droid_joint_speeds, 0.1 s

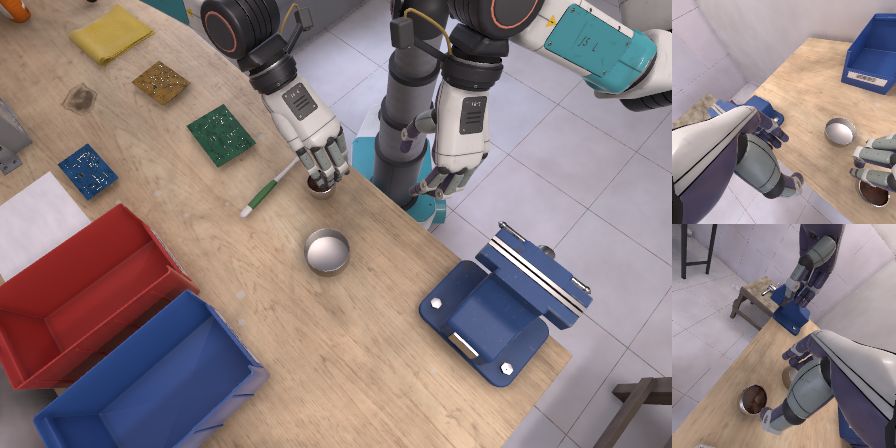R joints 33 75 -48 137 61 -53 15, 364 -189 274, 0 0 -100, 71 70 0, 76, tips 15 2 122, 21 93 122, 4 93 123, -12 94 120, -28 94 102. L joints 55 19 -60 121 38 -107 100, 424 -55 325, -14 -37 -92, -93 -27 25, 49, tips 15 -15 122, 21 -79 123, 4 -79 123, -12 -80 120, -28 -84 106. Torso joints 495. Camera 712 -132 782, -40 -6 -91, -3 100 -5

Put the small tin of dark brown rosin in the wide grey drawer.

[-0.01, -0.01, -0.01, -0.01, -0.01, 0.01, 0.00, 0.19, 0.000, 0.000, 0.000, 0.000, 0.000, 0.000, 0.000, 0.000, 0.000, 0.000, 0.000, 0.000, -0.010, 0.019, -0.003, -0.55, 0.17, 0.12, 0.45, -0.08, 0.08, 0.63, 0.51, 0.000, 0.043, 0.001, 0.000, 0.023, 0.001, 0.000, 0.000, 0.000, 0.000, 0.000, 0.000, -0.001, 0.017, 0.002, 0.005]
